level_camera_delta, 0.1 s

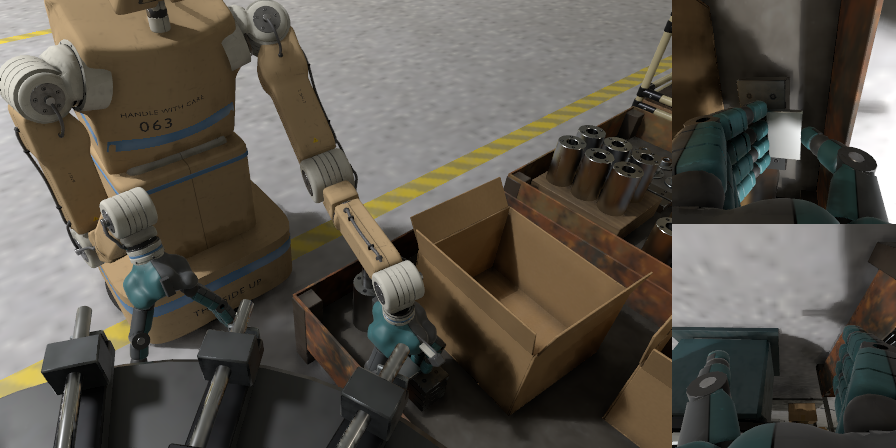R -279 798 570, 28 88 -37, 80 0 60, 156, tips 0 -96 181, 43 93 184, 14 93 184, -14 93 184, -43 93 184. L 139 936 624, 11 99 8, -79 14 -60, 45, tips 0 37 180, 43 -34 184, 14 -34 184, -14 -34 184, -43 -34 184. Camera 1167, 0 66 75, 100 0 0

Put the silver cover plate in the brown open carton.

R500500500 L498500498499500502485t500488497i500507499m500506499r500506499l500507499
